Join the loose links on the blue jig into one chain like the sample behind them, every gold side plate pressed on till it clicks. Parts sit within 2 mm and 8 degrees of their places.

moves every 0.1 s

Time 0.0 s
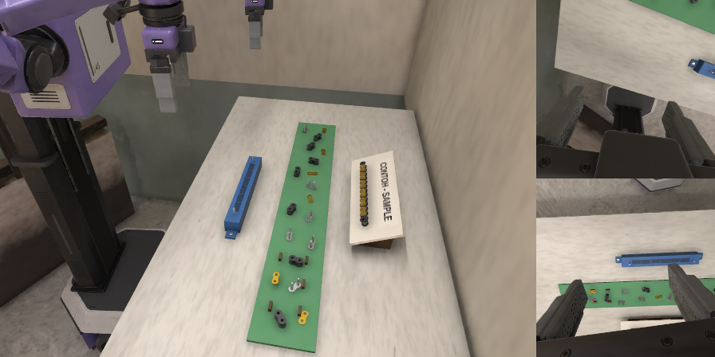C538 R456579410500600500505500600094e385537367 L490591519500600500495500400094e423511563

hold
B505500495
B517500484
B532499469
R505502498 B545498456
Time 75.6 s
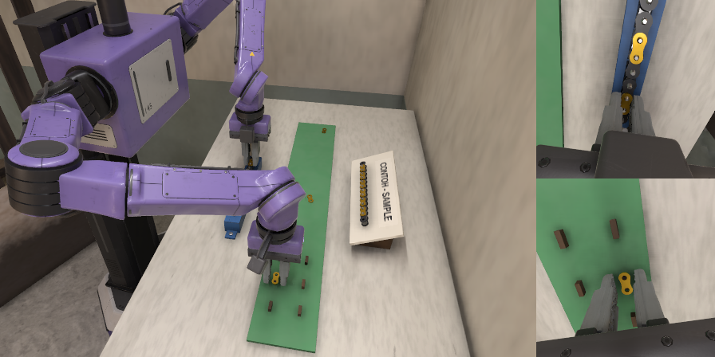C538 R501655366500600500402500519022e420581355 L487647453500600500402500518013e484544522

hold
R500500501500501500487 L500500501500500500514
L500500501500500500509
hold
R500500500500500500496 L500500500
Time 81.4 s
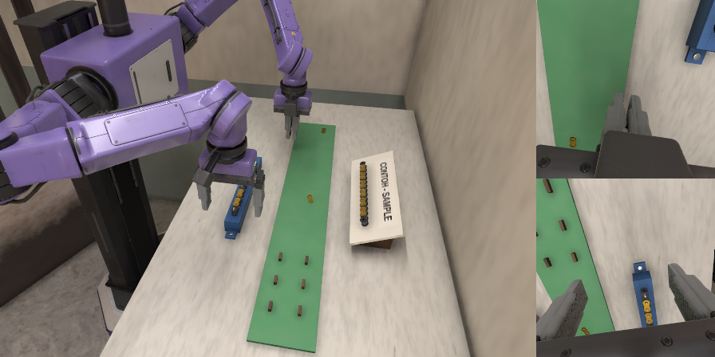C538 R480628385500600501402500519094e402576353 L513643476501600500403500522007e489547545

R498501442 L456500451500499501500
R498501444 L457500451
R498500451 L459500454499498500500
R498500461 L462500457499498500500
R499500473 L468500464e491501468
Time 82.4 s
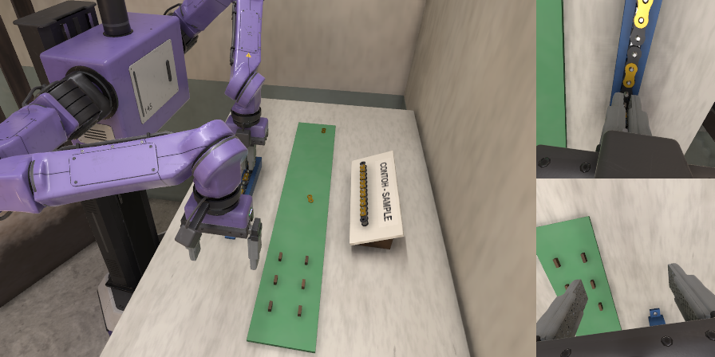C538 R479628357500600500402500519094e395581351 L485645446500600500402500520007e482546517

hold
hold
hold
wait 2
R506501509500499500460 L506496506500501500515
R512503519500497500460 L512493514
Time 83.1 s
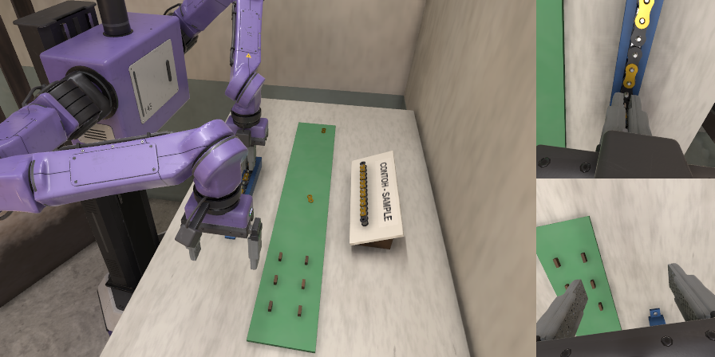C538 R479628357500600500402500519089e396580351 L486644446500600501402500519019e482545517

R520505532500496500460e521493502 L523494526
R525506540500495500464 L530497535
R529507547500495500500 L536500541
R531507550500495500500 L538500544500501500500e512504541
R532508551500495500500 L539500545
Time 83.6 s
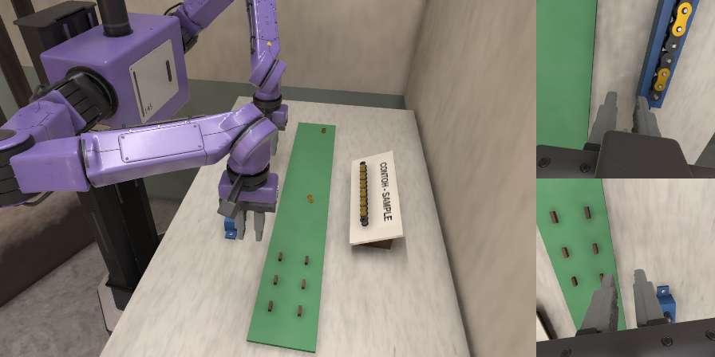C538 R491631375499600500401499512022e410575354 L500643461500600500402500520022e486545532

R532508551500495499500 L539500545
R532509551500495499500e544493518 L539500545
R532510551500495499500 L539500544500501500500
R532511551501495499500 L539500544
R532511552501495499500 L539500545e503512534
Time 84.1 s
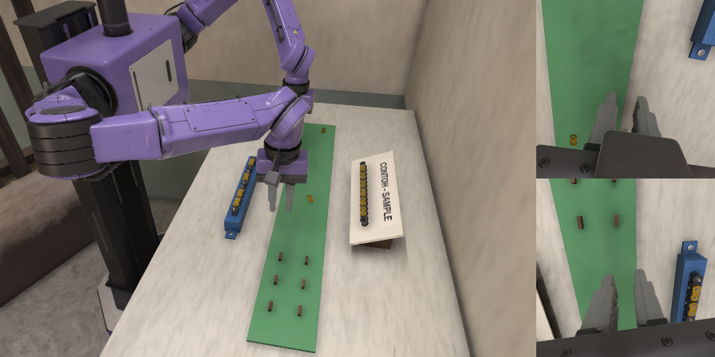C538 R506636399499600499400499504022e431571363 L518643482500600499402500521022e489548551

R532512551501495499500 L539500545e502513532
R531514551500495499500 L539501545501501500500e502514529
R530517548500495499500 L538504543e502515524
R528519545500495499500 L536508541
R523521535501495499500 L529513533
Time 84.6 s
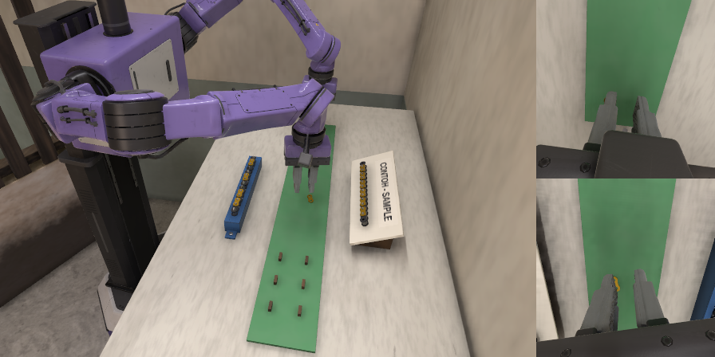C538 R520643422499600499400499496022e450572378 L536644502499600500403499522022e490555564

R516521525501496499500 L522516525
R509518512500497499500e510514509 L512515514500501499500
R504514504 L505512506
L502507502
hold
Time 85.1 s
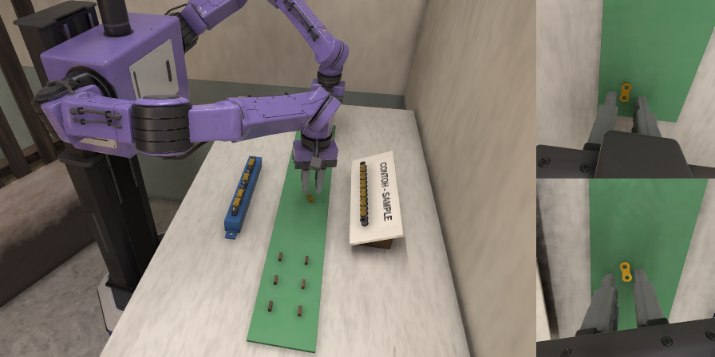C538 R524650428500600500400500492022e456577384 L542650509500600500403500523022e492559566

L500500500
hold
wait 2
R499507499
R499514499
R499517499
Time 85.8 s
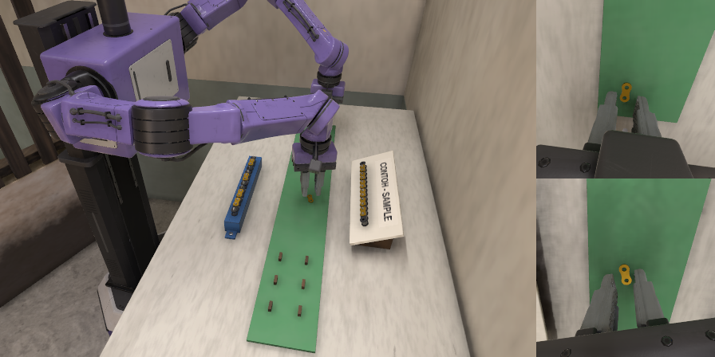C538 R524653428500600500400500492022e456578383 L542650509500600500403500523022e492559566

R500513500
R500509500
R500505500
R500503500
hold
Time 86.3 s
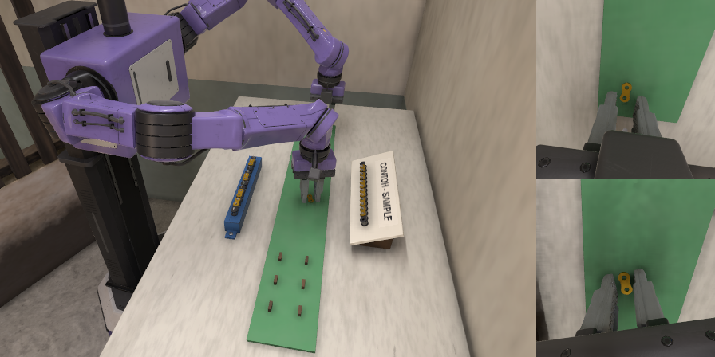C538 R524657428500600500400500492022e456580384 L542650509500600500403500523022e492559566

hold
R500500500500500500487
hold
hold
hold
R500498500500500500496
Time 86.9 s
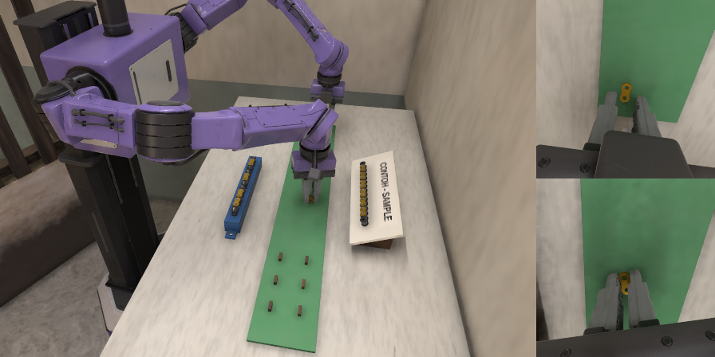C538 R524657428500600500400500492012e456580384 L542650509500600500403500523022e492559566

R500490500
R498480500
R488470501500502500500
R477467501500504500500e484479486
R464473501500506500500e479481480
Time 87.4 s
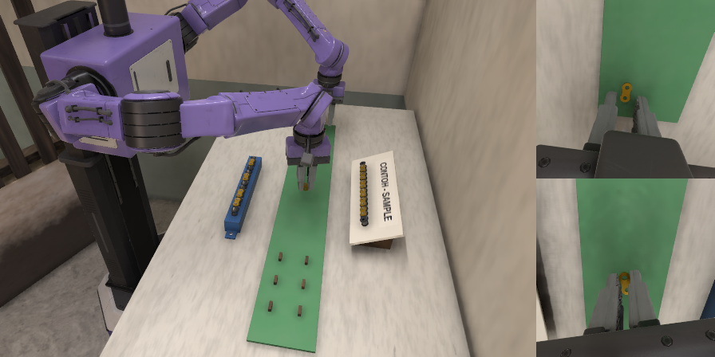C538 R520648428501600500400501494012e453574381 L542650509500600500403500523022e492559566

R455483501501508501500e475484477
R450492501501509501500e474486478
R448497502500510501500e474488480
R448500502500510501500
R449501502500510501500
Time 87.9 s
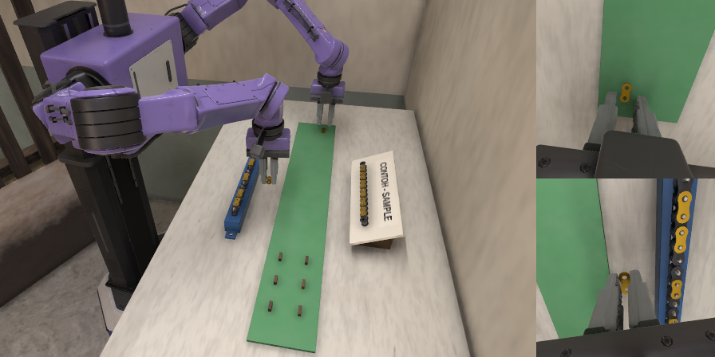C538 R498643429501600500400501508012e441568371 L542650509500600500403500523022e492560566

R455501501500509502500
R462502501500508502500
R475504501e490500493
R486506501500503501500
R494505501
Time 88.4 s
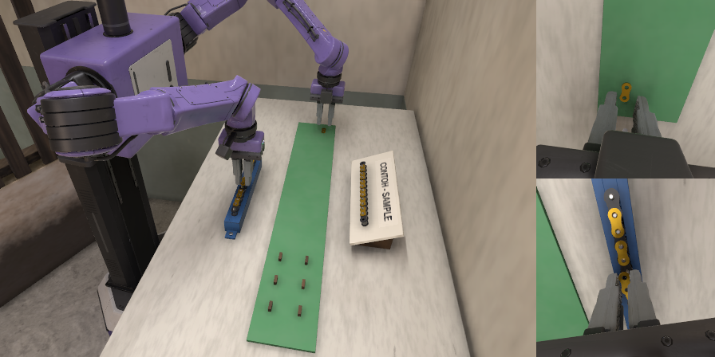C538 R483644430500600500402500518012e433566366 L542650509500600500403500523022e492559566

R498503500
hold
hold
hold
R499501500 L500507500
R499503500 L499513500
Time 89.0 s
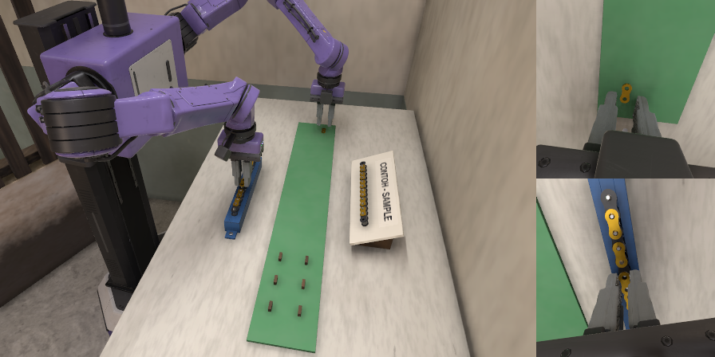C538 R483645430500600500402500519012e433566366 L542651509500600500403500523022e492560566

R499507500 L499516500
R500509500 L500513500
R500508500 L500509500
R500505500 L500505500
R500503500
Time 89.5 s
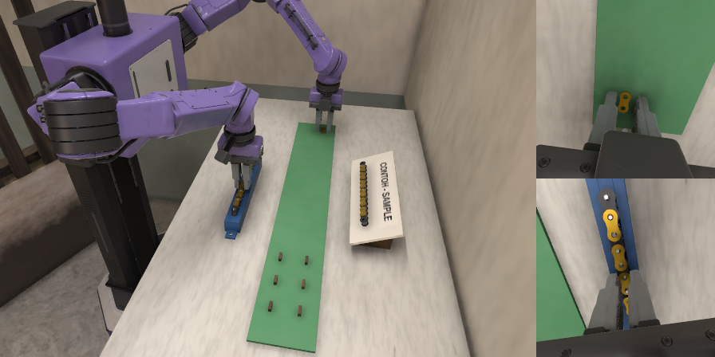C538 R483647430500600500402500519012e434567366 L542656509500600500403500523022e493562565

R500501500500500500500
R500500500
hold
L500500500
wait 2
R500500500500500500514 L500500500500500500487
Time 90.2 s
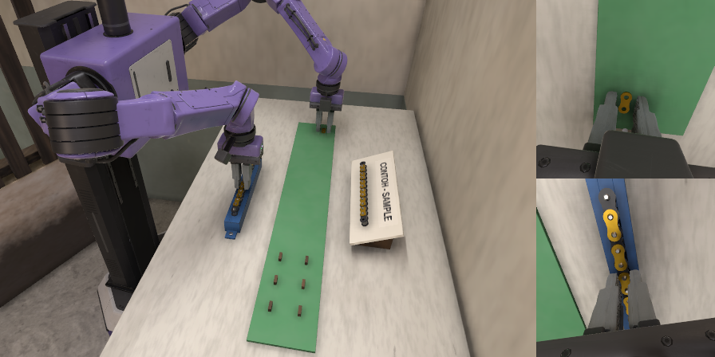C538 R483647430500600500402500519012e434566366 L542657509500600500403500523022e493562565

R500500500500500500509
hold
hold
R500495500 L500494500500500500496
R500485500 L500485500
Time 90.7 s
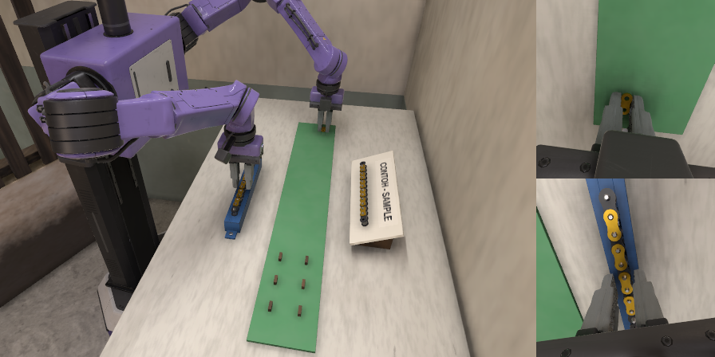C538 R483646430500600500402500519021e434566366 L542655509500600500403500523013e493562565

R500473495500500500540 L495474495e494490503
R499463486500500500540e480491492 L487467486e492485500
R498461473500500500540 L477469473e493482492
R498467462500500500532 L467478462501499500500e495481482
R498477453 L460489454
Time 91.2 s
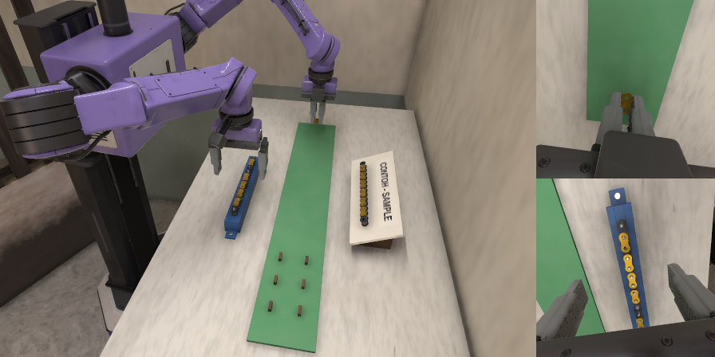C538 R482631419500600500402500519093e424563362 L533643499501600500403501522013e490555563

R498486448 L457496451500499501500
R497493446 L457499451
R497497445 L456500451499499501500e499488465
R497500445 L456500451e498490463
R498500444 L456500451e497491461
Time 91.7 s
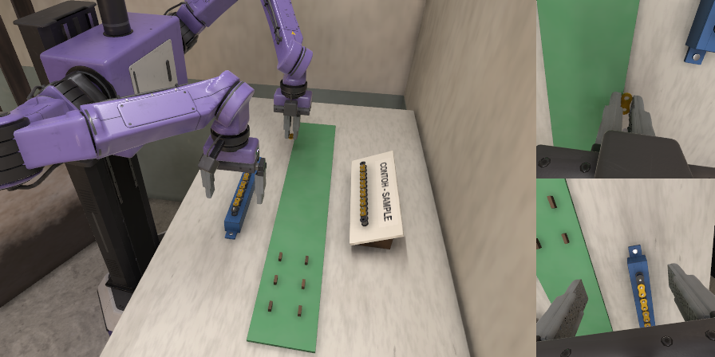C538 R481628395500600501402500519093e408570355 L513643476500600500402500521013e489548547

R497501444 L457500451500499500500e495492459
R497501444 L457500451
R497501444 L458500452
R498500445 L460500454499499500500
R498500449 L465500461
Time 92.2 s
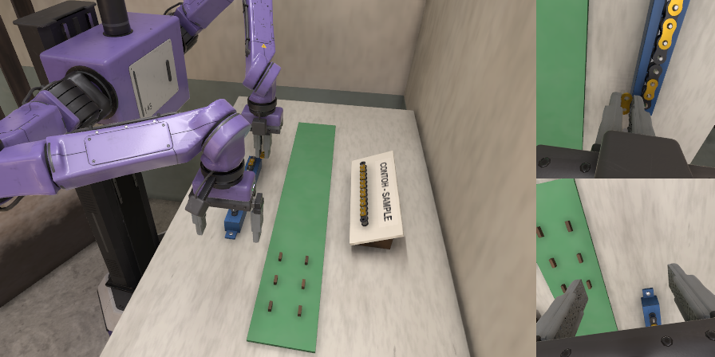C538 R480628372500600501402500518093e398577352 L495643456500600501402500520013e485544527

R498501457 L471500468
R498501467 L479502477e495504481
R499500478 L488505486e499505488
R500500487 L495506494
hold
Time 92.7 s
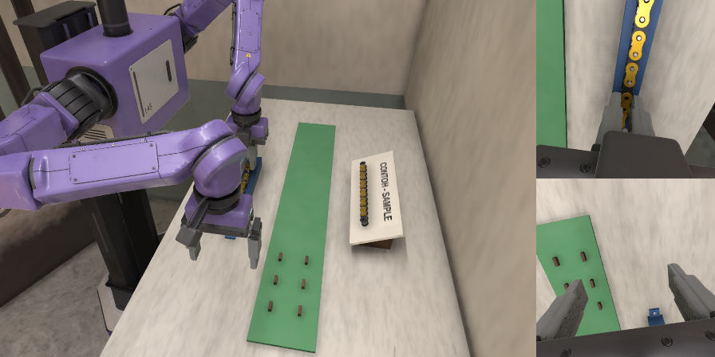C538 R479628357500600500402500519093e395580352 L486645446500600500402500519013e482545517

R500500499
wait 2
L500500500
hold
L500502500
L500504500500499500500
L500506500
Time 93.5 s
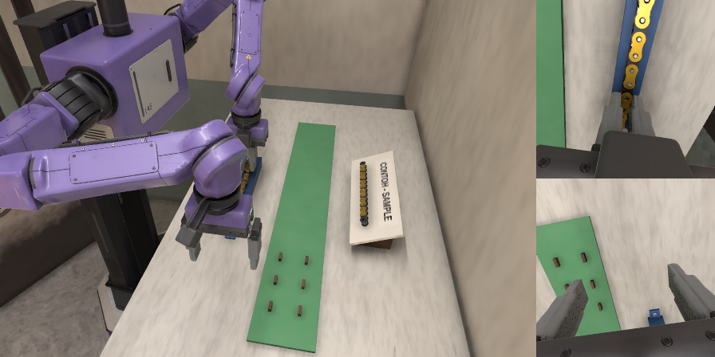C538 R479628357500600500402500519093e395580352 L486646446500600500402500519013e482546517

L500506500
L500504500
hold
hold
L500501500500500500514
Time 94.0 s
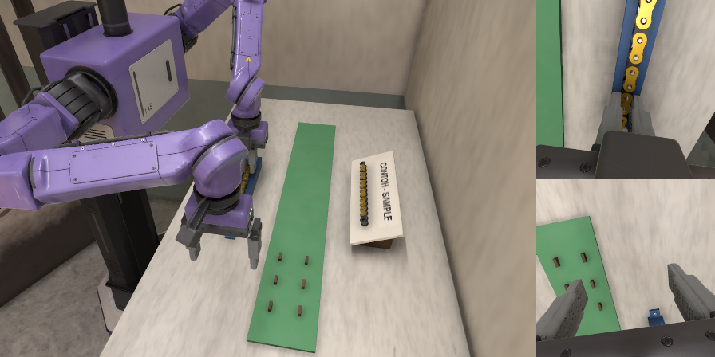C538 R479628357500600500402500519093e395580352 L485647446500600500402500519013e483546516

L500501500500500500505
hold
hold
L500498500
L500493500
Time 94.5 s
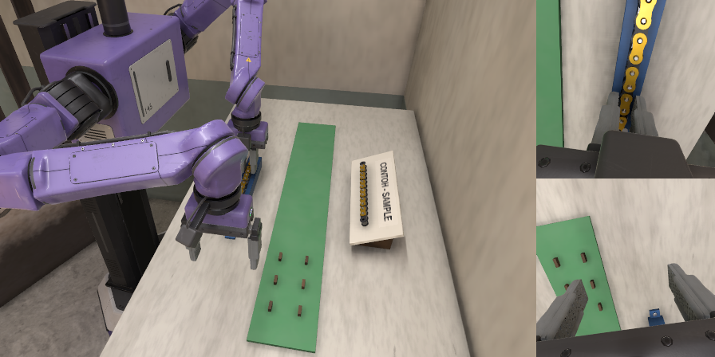C538 R479628357500600500402500519093e395580352 L485647446500600500402500519018e483546516

L501488503
L503491515
L504497527
L504501524
L502501513
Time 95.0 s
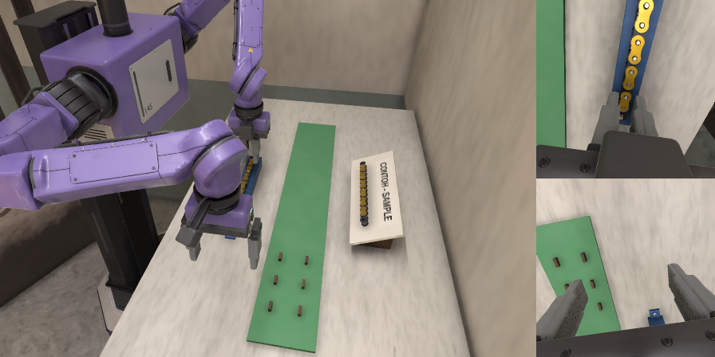C538 R479628357500600500402500519093e395580352 L487644453500600500402500519018e482543523

hold
L500500500500500501492
hold
L500500500500500500500
hold
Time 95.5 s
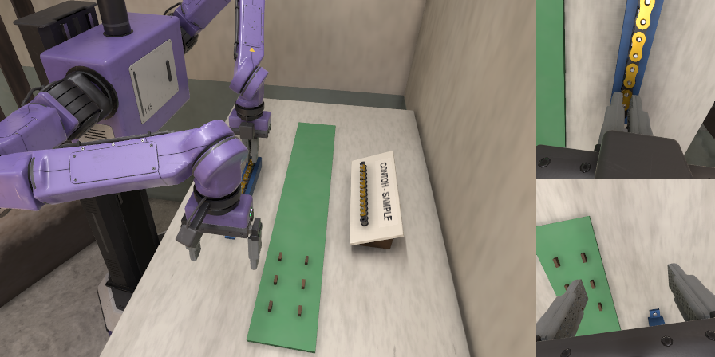C538 R479628357500600500402500519093e395580352 L487644453500600500402500519009e483543524

L500501500
L500506500
L500510500
L500510501
hold
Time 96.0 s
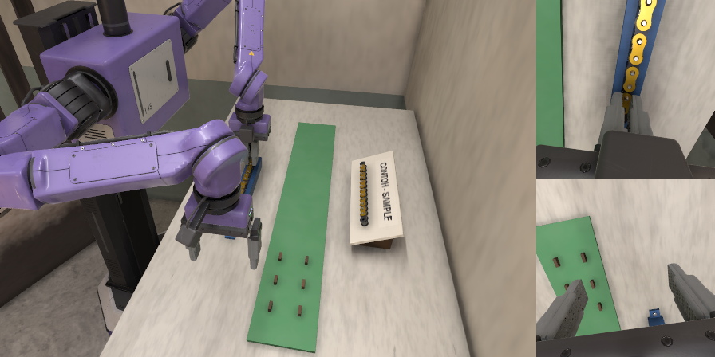C538 R479628357500600500402500519093e395580352 L487646453500600500402500519009e483544522

L500499501500500500497
L499493498
L497493487500500500504e500503493
L495495476e499507483
L495499476e500508481
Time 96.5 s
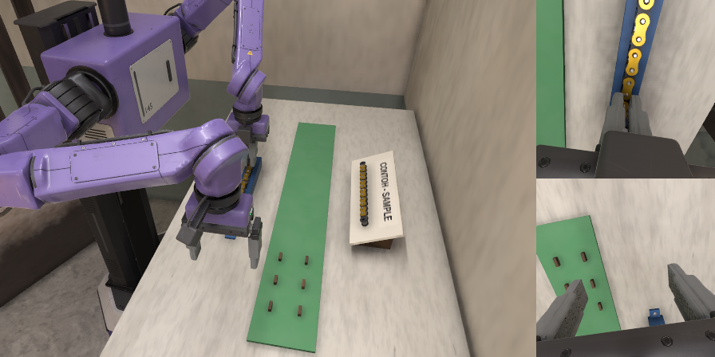C538 R479628357500600500402500519093e395580352 L486645448500600500402500519008e483545520

L497503484e499505487
L499506494
L500509500
L501507501
L501504501
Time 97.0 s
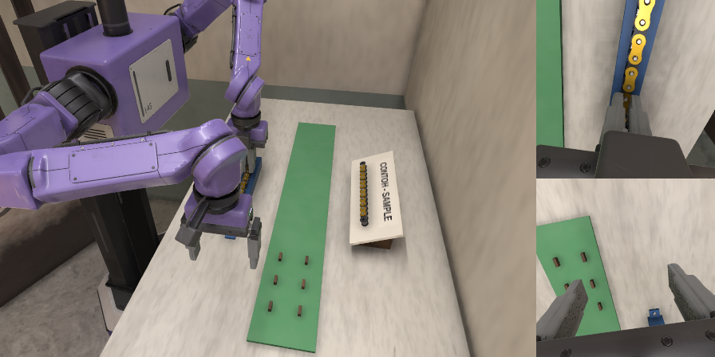C538 R479628357500600500402500519093e395580352 L485646445500600499402500519008e483546516

L501499501
L500493498
L498492487
L495494476
L495500477
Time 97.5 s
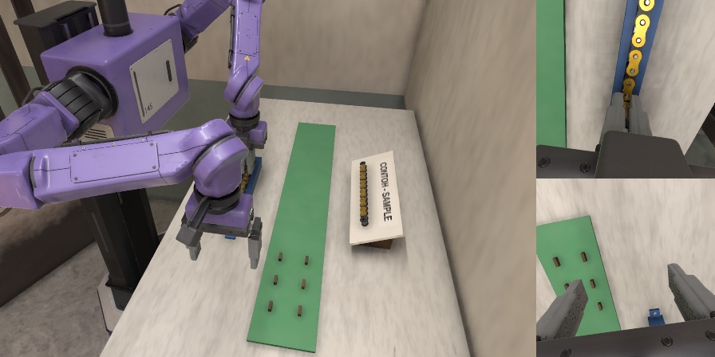C538 R479628357500600500402500519093e395580352 L484644440500600500402500519008e481547514

L497504485
L500507495
L500509500
L500507501
hold
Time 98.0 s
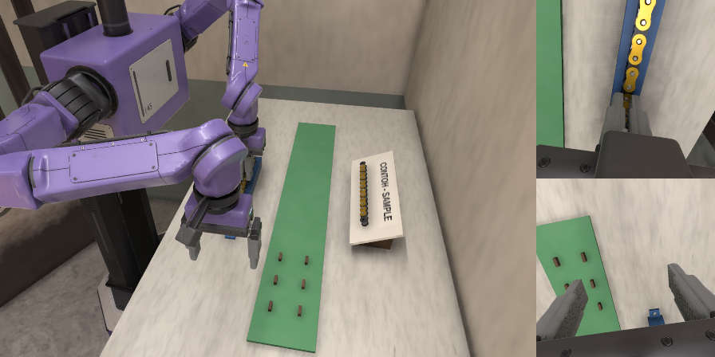C538 R479628357500600500402500519093e395580352 L484646437500600500402501519008e481549510

L500499501
L500493499
L498492487
L495494474
L492499466
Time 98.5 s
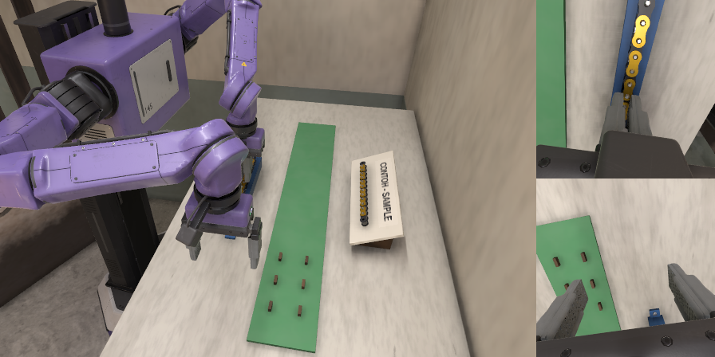C538 R479628357500600500402500519093e395580352 L483644432500600500402500519008e480549507

L492500464e494517473
L494502472
L497504483
L499507493
L500508498e505509498
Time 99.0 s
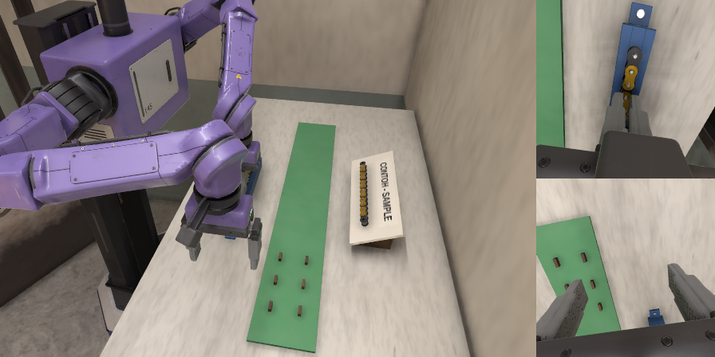C538 R479628357500600500402500519093e395579352 L481646422500600500402500519008e477555498

L500507500e507509501
L500504500e507508502
L500499500
L500493498
L498492487e498505493
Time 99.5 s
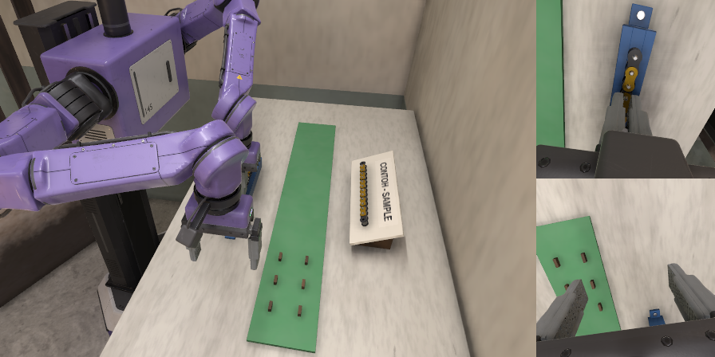C538 R479628357500600500402500519093e395580352 L481646422500600500402500519008e479557499

L495494476e498517485
L494501477e500522484
L497505486e502518490
L500507495e505512497
L500508499e505510499
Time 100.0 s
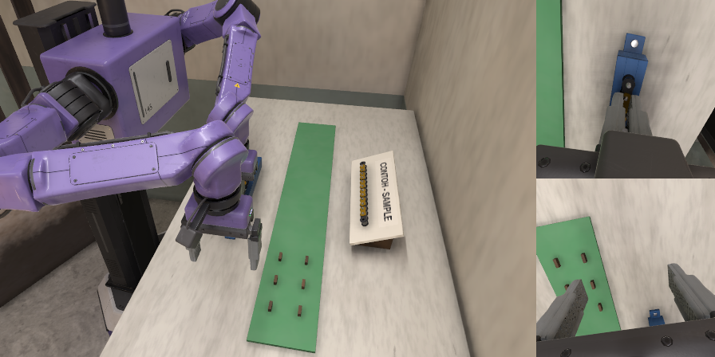C538 R479628357500600500402500519093e395580352 L479646414500600500402500519008e480564494

L500506500
hold
L500499500
L500493500
L500492500
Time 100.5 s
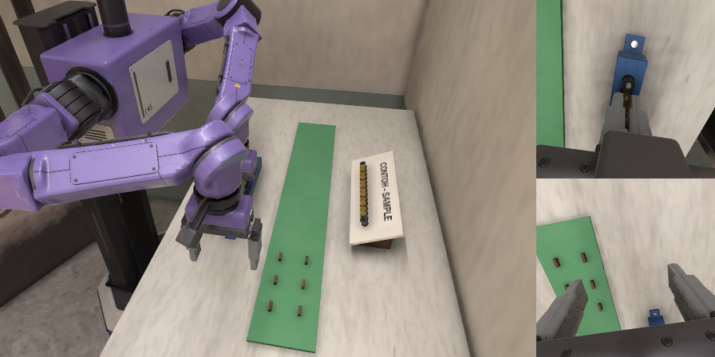C538 R479628357500600500402500519093e395580352 L479646414500600500402500519008e480565494

hold
hold
L500500501
hold
L500499501500500500540
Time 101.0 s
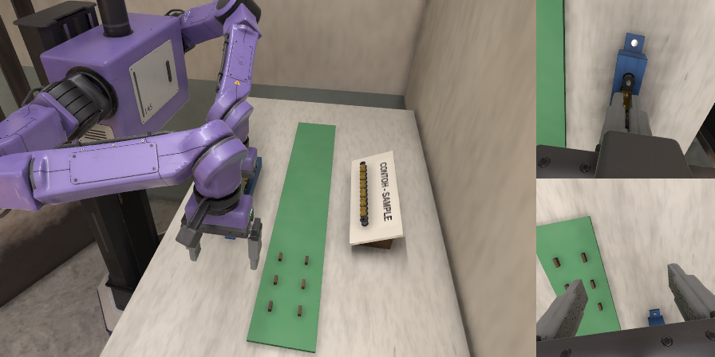C538 R479628357500600500402500519093e395580352 L479645414500600500402500519008e480564495

L500490501500500500540
L500479502500500500540
L502468507500500500540
L503462514500500500536
L505461522e506477525
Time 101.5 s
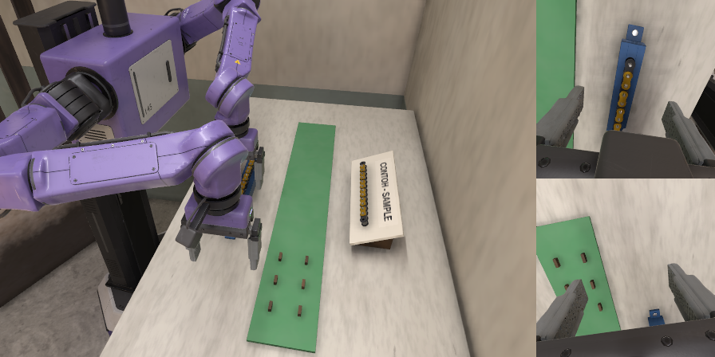C538 R479628357500600500402500519093e395580352 L480634416500600500402501519094e480559498

L505464529
L506469535
L507474539
L507479541
L508483543e508487541
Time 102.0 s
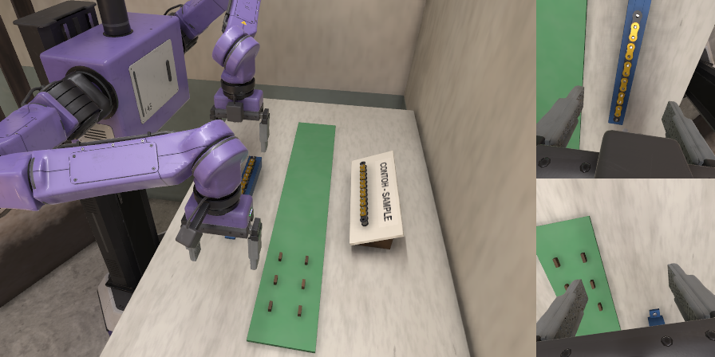C538 R479628357500600500402500519093e395580352 L483620434501600499402501519094e483548515

L509488545
L509492545
L507495537
L504498527
L502500515
